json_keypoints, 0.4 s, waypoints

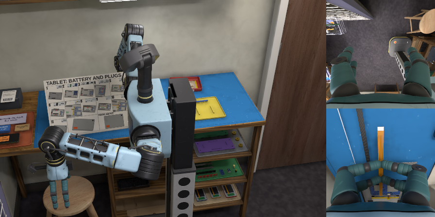R 111 -636 869, 0 0 -100, 1 100 0, 0, tips 19 -6 108, 19 7 108, -19 7 108, -19 -6 108. L 387 409 1190, 0 0 -100, 0 -100 0, 112, tips 19 66 131, 19 -66 131, -19 -66 131, -19 66 131. Base. Camera 207 1409 2227, -13 -80 -59, -99 16 1
{"right": {"points": [110.8, -636.0, 989.2, 110.7, -646.1, 869.2, 110.9, -626.1, 869.2], "thumb": [18.6, -5.7, 108.1], "index": [18.6, 6.8, 108.3], "middle": [-18.6, 6.6, 108.4], "ring": [-18.6, -5.9, 108.2]}, "left": {"points": [387.4, 408.8, 1309.5, 387.2, 342.9, 1189.5, 387.2, 474.6, 1189.5], "thumb": [18.6, 66.1, 131.1], "index": [18.6, -66.1, 131.0], "middle": [-18.6, -66.1, 131.0], "ring": [-18.6, 66.1, 131.0]}, "base": [0.0, 0.0, 0.000]}

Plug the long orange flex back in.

{"right": {"points": [251.6, -630.0, 988.7, 252.2, -640.1, 868.7, 251.9, -620.1, 868.7], "thumb": [18.6, -2.9, 106.1], "index": [18.6, 2.0, 105.2], "middle": [-18.6, 2.3, 105.6], "ring": [-18.6, -1.0, 105.2]}, "left": {"points": [387.3, 408.7, 1309.5, 387.2, 342.8, 1189.6, 387.2, 474.5, 1189.5]}, "base": [0.1, -0.2, 0.000]}
